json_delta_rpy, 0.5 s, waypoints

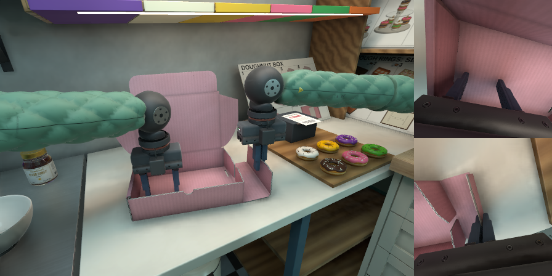R 604 -203 48, -3 3 -100, -37 -93 -1, 3. L 692 40 15, 0 0 -100, -35 -94 0, 59. Base. Camera 246 170 354, 78 -47 -40, -53 -85 -4

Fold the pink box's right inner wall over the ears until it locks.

{"right": {"position": {"x": 0.5, "y": 0.9, "z": -1.2}, "rotation": {"roll": -0.4, "pitch": -1.0, "yaw": -0.2}, "grip": 0.00}, "left": {"position": {"x": -0.5, "y": 0.0, "z": -13.1}, "rotation": {"roll": 0.0, "pitch": 0.1, "yaw": 0.0}}, "base": {"forward": 0.0, "left": 0.2, "turn_left": 0.0}}
